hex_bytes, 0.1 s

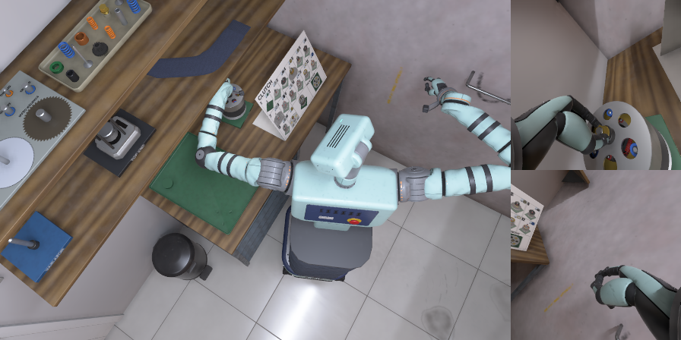R 564 1188 735, 1 97 26, 3 -26 97, 0, tips 28 65 80, 24 92 102, 4 34 54. L -237 1368 896, -1 100 0, 12 0 -99, 4, tips 13 -27 104, 13 -51 105, 6 -37 58. Base. Camera 2351, -8 93 35, 100 8 0

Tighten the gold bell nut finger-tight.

7FB803804800800800FFF8008008008008008008008008008087FE8008037FEA34FFF8008008008008008008008007EB800800800
